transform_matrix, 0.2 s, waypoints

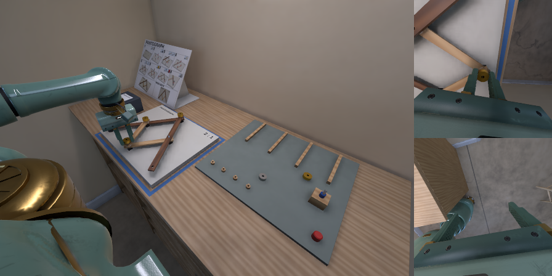R 381 -469 1098, 0 0 -100, 0 -100 0, 110. L 304 595 912, 0 0 -100, -98 18 0, 24. Base. Camera 160 59 1308, 56 53 -63, 69 -73 0
right matrix: 1.000 0.000 0.000 0.381 0.000 -1.000 0.000 -0.469 0.000 0.000 -1.000 1.098; gripper: 0.110
left matrix: -0.179 -0.984 -0.001 0.304 -0.984 0.179 -0.001 0.595 0.001 0.001 -1.000 0.912; gripper: 0.024
base: 0.000 0.000 0.000

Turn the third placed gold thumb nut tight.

right matrix: 1.000 0.000 0.001 0.381 0.000 -1.000 0.000 -0.469 0.001 0.000 -1.000 1.098
left matrix: -0.606 -0.795 -0.002 0.303 -0.795 0.606 0.000 0.596 0.001 0.001 -1.000 0.912; gripper: 0.019
